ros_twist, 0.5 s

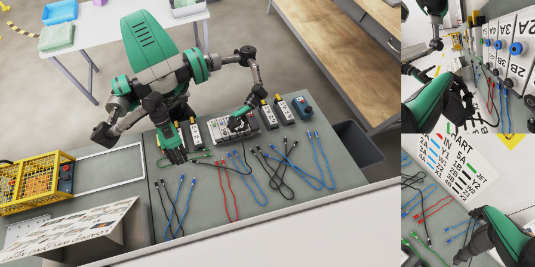R 549 -58 290, 0 0 -100, 100 0 0, 96, tips 15 -12 123, 21 106 124, 4 106 125, -13 107 122, -28 104 102. L 534 228 138, 77 -37 -52, 41 91 -4, 2, tips 19 -35 106, 19 -58 108, 7 -45 63, -10 -43 56, -22 -42 51. Base. Camera 883 -41 992, -45 11 -89, 41 91 -9

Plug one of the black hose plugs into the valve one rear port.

right_twist: {linear: {x: 0.000, y: 0.000, z: 0.000}, angular: {x: 0.00, y: 0.00, z: 0.00}}
right_gripper: {position: 0.096}
right_thumb: {thumb_x: 0.000, thumb_y: 0.000, thumb_z: 0.000}
right_index: {index_x: 0.000, index_y: 0.000, index_z: 0.000}
right_middle: {middle_x: 0.000, middle_y: 0.000, middle_z: 0.000}
right_ring: {ring_x: 0.000, ring_y: 0.000, ring_z: 0.000}
right_little: {little_x: 0.000, little_y: 0.000, little_z: 0.000}
left_twist: {linear: {x: -0.029, y: 0.084, z: 0.004}, angular: {x: -0.03, y: -0.27, z: 0.20}}
left_gripper: {position: 0.000}
left_thumb: {thumb_x: 0.000, thumb_y: 0.000, thumb_z: 0.000}
left_index: {index_x: 0.000, index_y: 0.000, index_z: 0.000}
left_middle: {middle_x: 0.000, middle_y: 0.000, middle_z: 0.000}
left_ring: {ring_x: 0.000, ring_y: 0.000, ring_z: 0.000}
left_little: {little_x: 0.000, little_y: 0.000, little_z: 0.000}
cmd_vel: {linear: {x: 0.000, y: 0.000}, angular: {z: 0.000}}
